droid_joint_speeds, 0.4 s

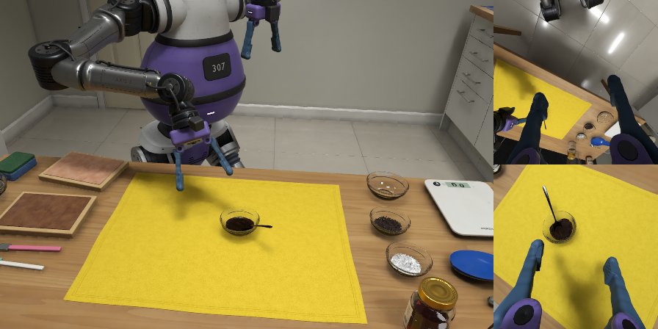R joints 71 60 -77 97 53 -63 -105, 614 -380 856, 58 -8 -81, -45 -86 -24, 100. L joints 113 2 -91 78 -68 94 -102, 442 -58 1051, 0 0 -100, 0 100 0, 100. Torso joints 163. Camera 1231 -802 1356, -64 56 -53, 65 76 2

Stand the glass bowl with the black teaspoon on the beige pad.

[0.29, -0.21, -0.32, -0.06, -0.22, 0.06, -0.49, 0.00, 0.00, 0.00, 0.00, 0.00, 0.00, 0.00, 0.00, 0.00, -0.001]
